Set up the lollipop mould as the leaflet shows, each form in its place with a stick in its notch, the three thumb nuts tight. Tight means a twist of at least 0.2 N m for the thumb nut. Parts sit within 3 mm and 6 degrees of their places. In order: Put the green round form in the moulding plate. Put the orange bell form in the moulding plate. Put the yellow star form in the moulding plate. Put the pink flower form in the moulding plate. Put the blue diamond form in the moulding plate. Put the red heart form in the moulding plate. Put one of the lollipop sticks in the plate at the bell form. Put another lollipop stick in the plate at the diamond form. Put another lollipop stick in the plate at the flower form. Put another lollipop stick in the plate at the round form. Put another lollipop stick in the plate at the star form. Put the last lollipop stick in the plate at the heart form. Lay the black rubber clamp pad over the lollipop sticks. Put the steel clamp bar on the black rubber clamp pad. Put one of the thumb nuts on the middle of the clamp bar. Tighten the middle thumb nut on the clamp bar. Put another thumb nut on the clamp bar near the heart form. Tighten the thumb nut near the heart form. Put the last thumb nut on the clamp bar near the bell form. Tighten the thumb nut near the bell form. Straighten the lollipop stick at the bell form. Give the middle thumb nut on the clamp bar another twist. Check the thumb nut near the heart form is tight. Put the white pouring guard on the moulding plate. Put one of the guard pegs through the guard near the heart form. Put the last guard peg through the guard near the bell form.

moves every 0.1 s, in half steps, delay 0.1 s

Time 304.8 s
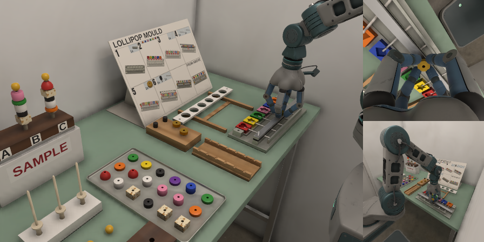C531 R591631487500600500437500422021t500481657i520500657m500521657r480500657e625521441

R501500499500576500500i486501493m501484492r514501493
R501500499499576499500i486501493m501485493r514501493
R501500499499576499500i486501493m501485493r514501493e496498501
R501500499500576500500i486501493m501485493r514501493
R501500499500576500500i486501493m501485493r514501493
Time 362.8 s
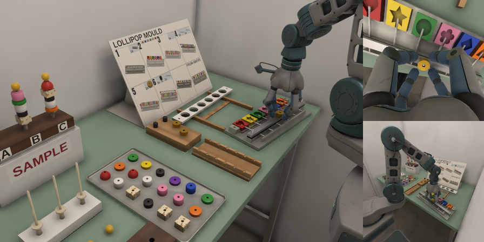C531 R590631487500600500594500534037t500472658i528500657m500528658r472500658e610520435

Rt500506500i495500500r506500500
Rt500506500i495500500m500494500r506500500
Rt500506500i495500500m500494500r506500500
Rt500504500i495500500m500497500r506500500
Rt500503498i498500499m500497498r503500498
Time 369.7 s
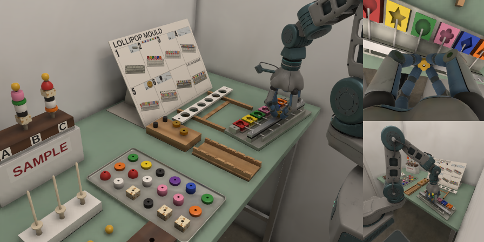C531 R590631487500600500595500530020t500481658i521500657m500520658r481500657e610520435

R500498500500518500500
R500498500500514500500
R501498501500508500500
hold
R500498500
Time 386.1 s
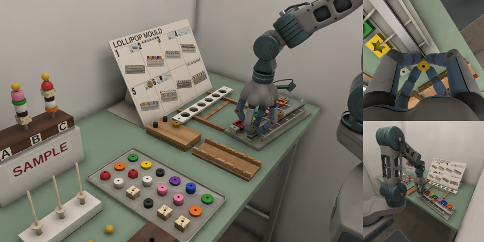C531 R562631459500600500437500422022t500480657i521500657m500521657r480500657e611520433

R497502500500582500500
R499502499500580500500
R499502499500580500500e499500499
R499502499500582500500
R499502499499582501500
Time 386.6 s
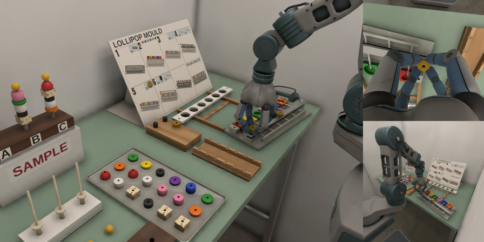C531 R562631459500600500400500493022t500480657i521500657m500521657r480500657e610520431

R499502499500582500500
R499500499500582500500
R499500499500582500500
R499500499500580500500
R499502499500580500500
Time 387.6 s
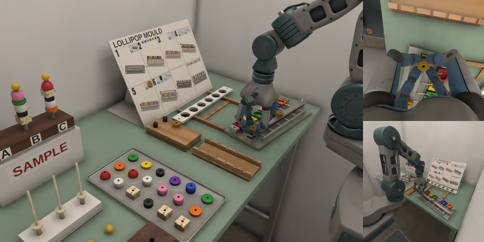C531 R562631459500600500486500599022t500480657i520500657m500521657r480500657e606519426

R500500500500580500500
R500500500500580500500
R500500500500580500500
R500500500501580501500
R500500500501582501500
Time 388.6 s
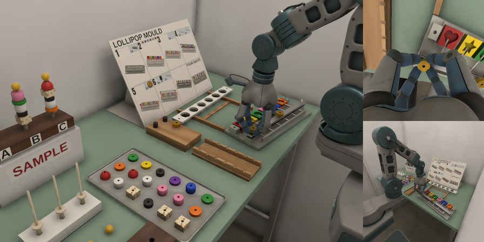C531 R562631459500600500598500522022t500480657i520500657m500521657r480500657e600519420

R500500500501560499500
R500500500501546499500
R500500500500532500500
R500500500500516500500
hold
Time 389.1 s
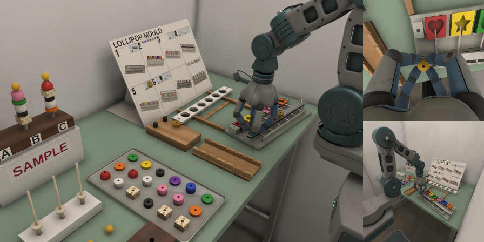C531 R562631459500600500599500485022t500480656i520500657m500521657r480500657e598519418

hold
Rt500506498i489500494m501490495r511500494
Rt500502499i496500498m500496498r504500498
Rt500499500i501500500m500501500r499500500
Rt500497500i503500500m500503500r497500500
Rt500495500i504500500m500504500r495500500
hold
Rt500498500i503500500m500503500r496500500
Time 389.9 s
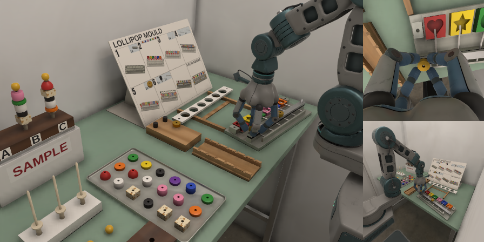C531 R562631459500600500599500484030t500475656i524500657m500524657r476500657e598519418

Rt500499500i503500500m500503500r497500500
Rt500498500
Rt500498501
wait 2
R500500500500482500500
R500500500500462500500
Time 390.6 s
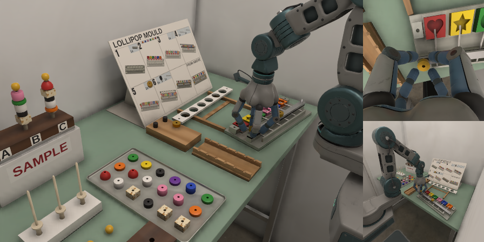C531 R562631459500600500599500486037t500472657i528500657m500528657r472500657e598519418

R500500500500446500500
R500500500500434500500
R500500500499420501500
R500500500499410501500
R500500500500400500500
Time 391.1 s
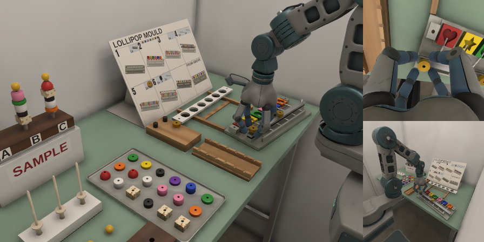C531 R562631459500600500593500537037t500472657i528500657m500528657r472500657e600519420

R500500500500394500500e520502519
R500500500500392500500
R501500501500390500500
R500498500500390500500
R500500500500390500500
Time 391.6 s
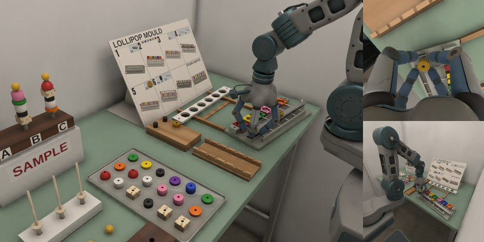C531 R562631459500600500521500598037t500472657i528500657m500528657r472500657e605519424

R500500500500390500500
R500500500499390499500
R500500500499390499500
R500500500500390500500
R500500500500392500500
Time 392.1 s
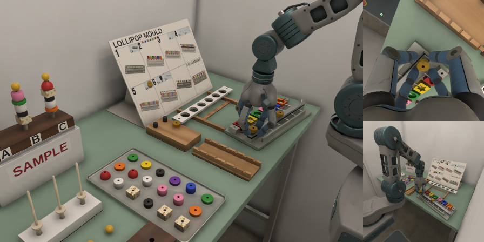C531 R562631459500600500427500569037t500472657i528500657m500528657r472500657e607519428

R500500500500392500500
R500500500500390500500
R500500500500390500500
R500500500500390500500
R499500501500390500500
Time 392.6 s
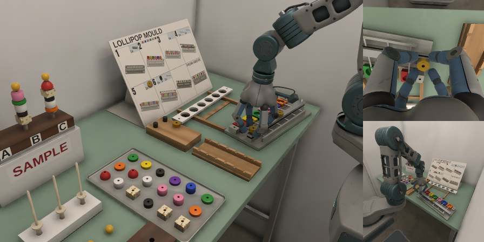C531 R562631459500600500403500474037t500472657i528500657m500528657r472500657e610520431

R500500500500390500500
R500500500500390500500
R500500500500392500500
R500500500500396500500
R499500499500408500500
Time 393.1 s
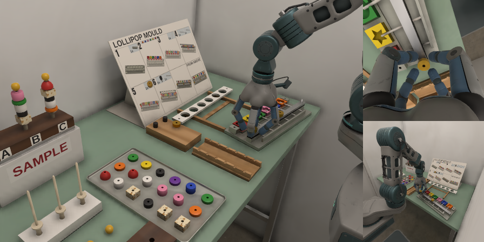C531 R562631459500600500472500404037t500472657i528500657m500528657r472500657e611521434

R500500500500424500500
R500500500500446500500
R500500500500466500500
R500500500500482500500
hold
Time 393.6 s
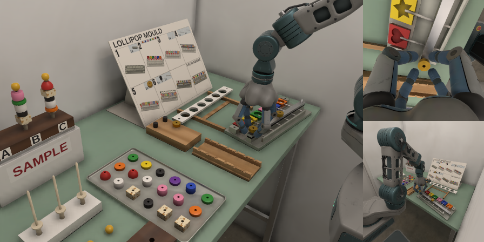C531 R562631459500600500533500406037t500472657i528500657m500528657r472500657e612521435

hold
Rt500505500i496500500m500496500r504500500
hold
Rt500505500r504500500
Rt500505500i496500500m500496500r504500500
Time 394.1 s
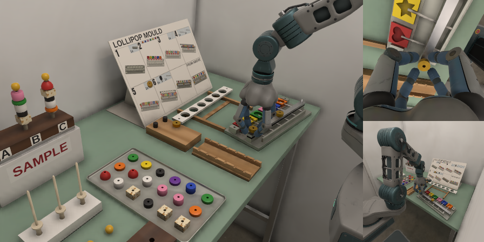C531 R562631459500600500536500407029t500476657i525500657m500525657r475500657e612521435

Rt500505500i496500500m500496500r504500500
Rt500505500m500496500r504500500
Rt500500499i501500500m500496500r504500500
Rt500499499m500501500r504500500
Rt500502499i499500500m500499500r501500500
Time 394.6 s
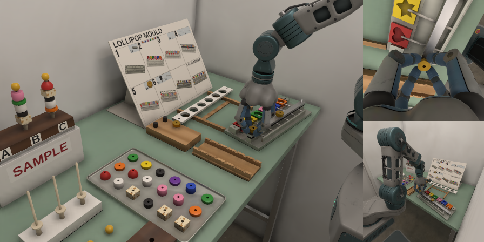C531 R562631459500600500536500407023t500480658i522500657m500521658r480500657e612521435

Rt500507498i493500498m500495498r504500498
Rt500509497i490500496m500491496r507500496
R501500499500504500500m500491496
R501498499500520500500
R501498499500536500500r507500497
R501498499500554500500i491500496m500490496r508500496
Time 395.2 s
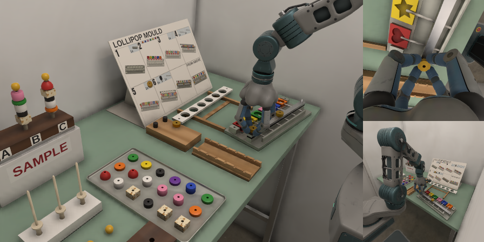C531 R562631459500600500530500405021t500481657i521500657m500521657r481500657e612521434

R501498499500566500500t500508496i490500495m500489495r510500495
R501500499500574500500t500509496i489500495m500488495r511500495
R501498499500578500500
R500498497500580500500
R500498497500582500500
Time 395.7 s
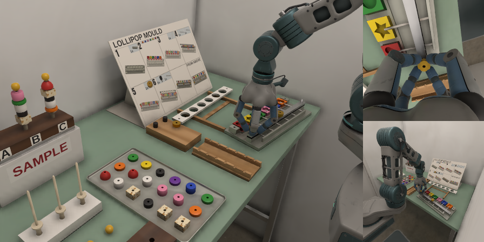C531 R562631460500600500470500404020t500481657i521500657m500520657r481500657e612520433

R500498497500582500500
R499498499500580500500e497500500
R500498497500580500500
R500498497500582500500
R499498499499582501500
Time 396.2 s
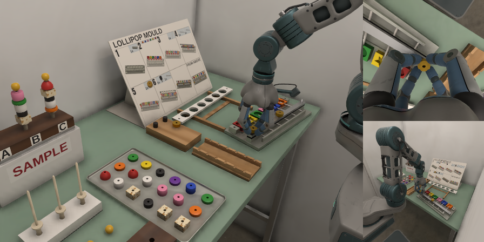C531 R562631460500600501410500457020t500481657i521500657m500520657r481500657e610520432

R499498499499580501500
R499498499500580500500
R497498497500580500500
R497498497500580500500
R499498499500580500500
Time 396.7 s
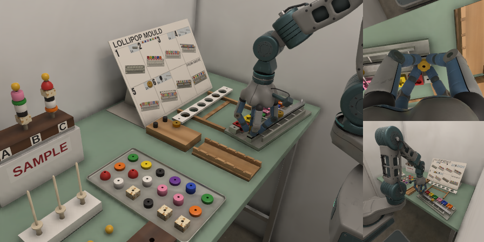C531 R562631459500600500405500530020t500481657i521500657m500520657r481500657e609520430

R497498497500580500500
R497498497499582501500
R499498499499582501500
R497498500500580500500
R497498500500580500500
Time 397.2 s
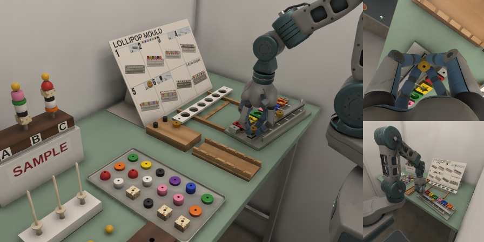C531 R562632459500600500445500583020t500481657i521500657m500520657r481500657e607519428

R497498500501580501500
R497498500501580501500
R497498500500580500500
R497498500500580500500e495500494
R499498501500582500500
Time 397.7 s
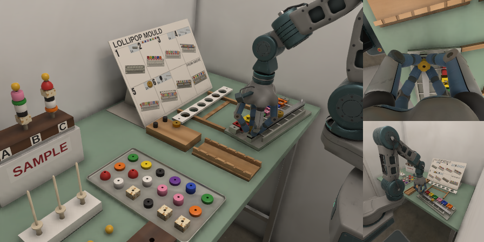C531 R562632459500600500523500597020t500481657i521500657m500520657r481500657e604519424

R499498501501582501500t500508497i490499496m499488494r511499495
R499498501500580500500
R500498503500580500500
R500498503500580500500
R501498501503580500500i490499495m499488494r511499494
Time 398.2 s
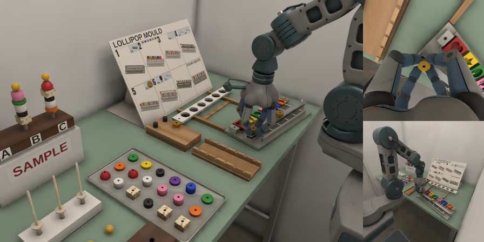C531 R562632459500600499583500555020t500481658i521500657m500520657r481500657e601519421

R501498501501578499500
R501498501500570500500
R501498501500558500500i489499495m499488494r511499495
R501498501500544500500i490499495m499488494r511499495
R501498501501532499500i490499495m499488494r511499494
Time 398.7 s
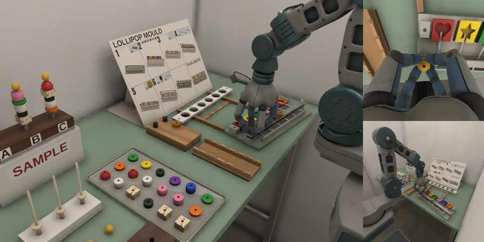C531 R562632459500600500600500495020t500481658i521500657m500520657r481500657e599519419

R501498501501518499500i490499495m499488494r511499494
Ri490499495m499488494r511499494
Ri490499495m499488494r511499495
Ri490499495m499488494r511498495
Rt500506497i492499497m499491496r508499496
Rt500502499i497500499m500497499r503500499
R500498500t500499500i501500500m500501500r499500500
Rt500497500i503500500m500503500r497500500
Rt500495500i505500500m500505500r495500500
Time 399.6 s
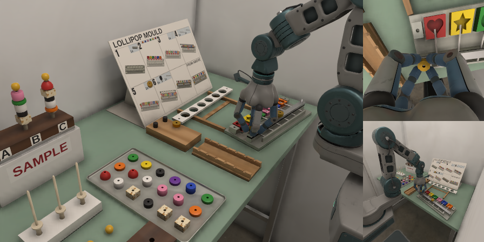C531 R562631459500600500599500483023t500479658i522500657m500521658r480500657e598519418

Rt500491500i508500500m500508500r492500500
Rt500494500i504500500m500505500r494500500
hold
hold
hold
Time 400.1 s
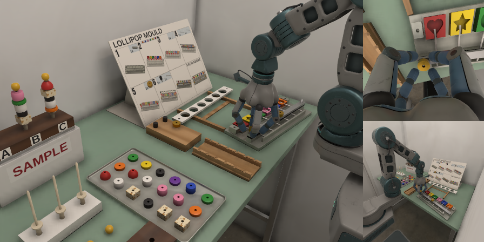C531 R562631459500600500599500484037t500472658i528500657m500528658r472500657e598519418

hold
R500500500500480500500
R501500499500460500500
R503500500500446500500
R501500501499434501500
R500500500499420501500
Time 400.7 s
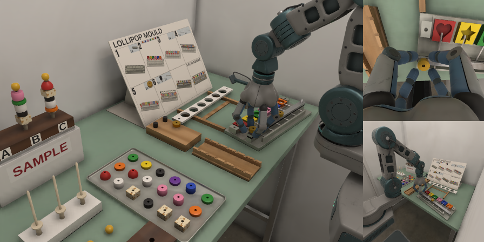C531 R562631459500600500599500515037t500472658i528500657m500528658r472500657e599519419

R500500500500410500500e519500518
R500500500500402500500
R501500501500394500500
R500500500500390500500
R499498499500390500500
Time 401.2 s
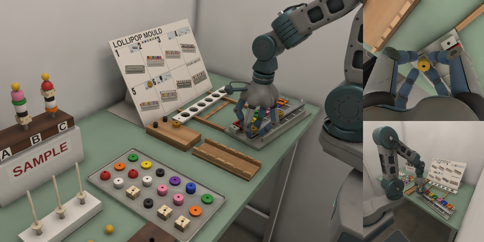C531 R562631459500600500540500592037t500472658i528500657m500528658r472500657e604519424

R499498501500390500500
R500500503500390500500
R500500500500392500500
R500500500499392499500
R500500500499390499500
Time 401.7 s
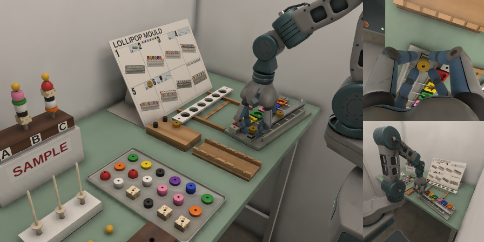C531 R562631459500600500443500582037t500472658i528500657m500528658r472500657e607519428

R500500500500390500500
R501500499500390500500
R500500500500390500500
R500500500500390500500
R500500500500390500500
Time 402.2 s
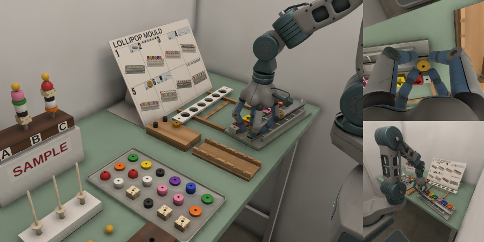C531 R562631459500600500400500504037t500472658i528500657m500528658r472500657e609520430

R500500500500390500500
R500500500500390500500
R501500501500390500500
R501498501500390500500
R500498500500392500500
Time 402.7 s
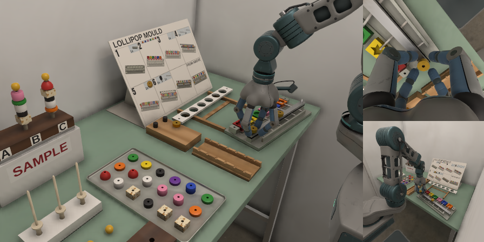C531 R562631459500600500445500417037t500472658i528500657m500528658r472500657e611520433

R500500500500398500500
R500500500500408500500
R499500501500422500500
R500500500500446500500
R500500500500466500500
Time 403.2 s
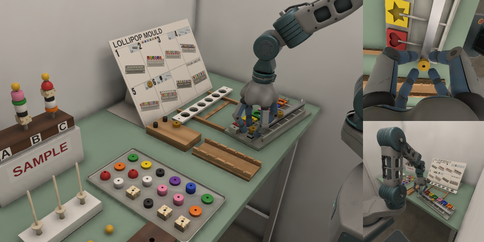C531 R562631459500600500525500403037t500472658i528500657m500528658r472500657e612521434

R500500500500484500500
hold
hold
Rt500506500i496500501m500495500r504500501
hold
Rt500506499i495500500m500495500r504500500
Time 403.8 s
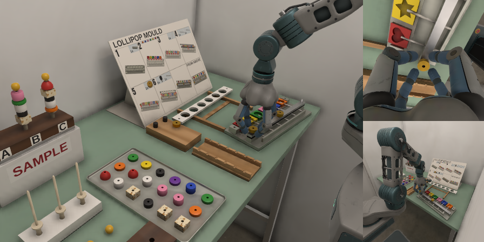C531 R562631459500600500535500406036t500473658i527500657m500527658r473500657e612521435

Rt500506500i494500500m500495500r506500500
Rt500506500i494500500m500495500r506500500
Rt500503500i494500500m500495500r505500500
Ri498500499m500497499r502500499
Rt500505497i493500496m500493496r507500496
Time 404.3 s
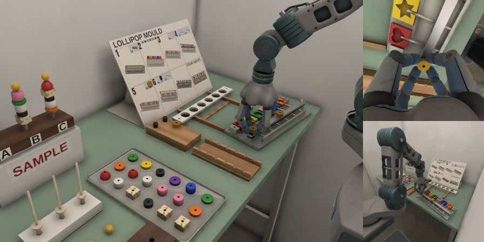C531 R562631459500600500535500406023t500480658i521500659m500521659r479500658e612521435

Rt500509496i489500494m500488494r511500494
Rt500510495i487500493m500487493r513500493
Rt500509496r512500494
R500500500500502500500i488500494
R500498500500518500500
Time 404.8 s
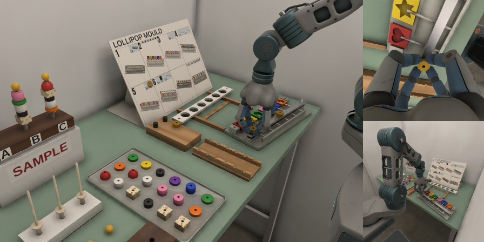C531 R562631459500600500535500406021t500481657i520500657m500520657r480500657e612521435

R500498500500538500500
R501500499500554500500
R501500499500564500500
R500498500500574500500
R500498500500578500500
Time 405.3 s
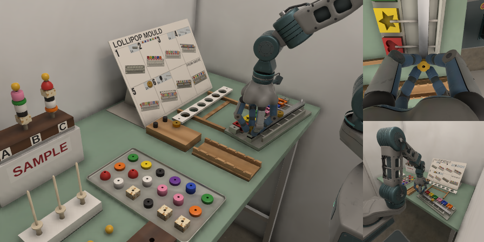C531 R562631459500600500484500401021t500481658i520500657m500520657r480500657e612520434

R500498500500580500500
R500498500500580500500
R500498500500580500500e500500500
R499498499500580500500
R500498500500580500500
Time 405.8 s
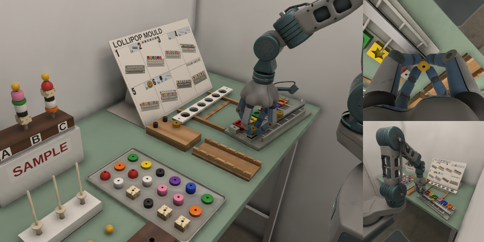C531 R562631459500600500422500438021t500481658i520500657m500520657r480500657e611520433

R500498500500582500500
R500498500500582500500
R500498500500580500500
R500498500500580500500
R500498500500580500500
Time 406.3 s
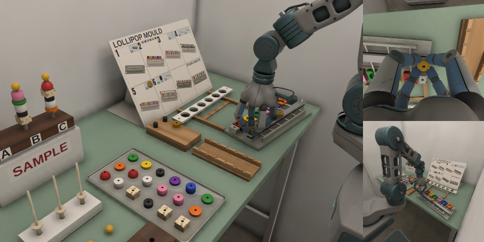C531 R562631459500600500400500509021t500481658i520500657m500520657r480500657e610520431

R500498500500580500500
R500498500500580500500
R500498500500580500500
R500498500500580500500
R500498500500580500500
